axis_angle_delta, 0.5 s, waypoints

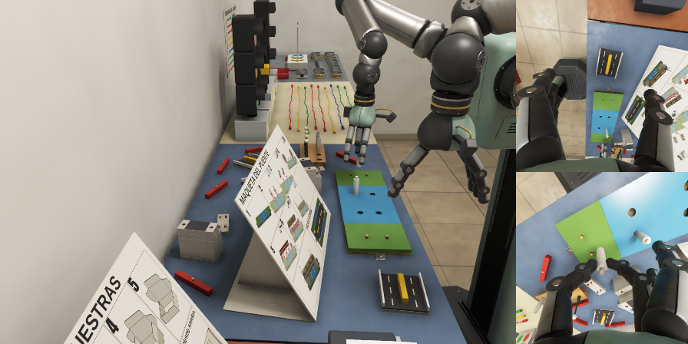R 351 -133 126, 1 0 -100, 45 90 0, 10, tips 0 -15 144, 23 79 144, 0 12 146, -23 79 144. L 349 400 266, 0 0 -100, 100 -8 0, 126, tips 0 76 145, 23 -74 147, 0 -74 147, -23 -74 147. Base. Camera 676 1082 636, -1 -90 -43, -100 2 -3

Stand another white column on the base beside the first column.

right position: -2.1 7.5 -1.3; rotation: 0.10 0.16 0.98 2.2; gripper: 0.0; thumb: 0.0 1.1 -0.5; index: 0.0 0.0 0.0; middle: 0.0 -1.9 -0.8; ring: 0.0 0.0 0.0
left position: 0.0 0.0 -0.1; rotation: -0.98 0.22 -0.01 0.1
base: 0.0 0.0 0.0
